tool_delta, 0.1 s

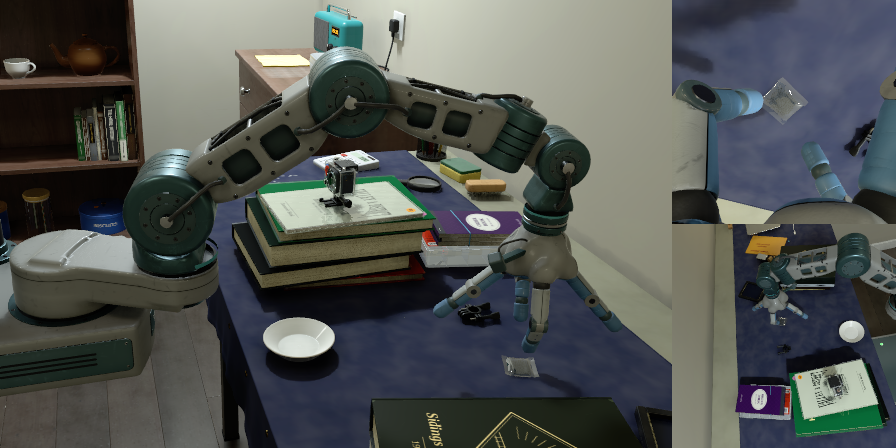R 299 559 897, 0 100 0, 8 0 100, 60, tips 0 -40 157, 124 0 138, 0 39 157, -124 0 138. Camera 634, 2 41 91, 100 -4 0

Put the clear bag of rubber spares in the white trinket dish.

R500501521500500499493t500503499i497500503m500495499r503500503
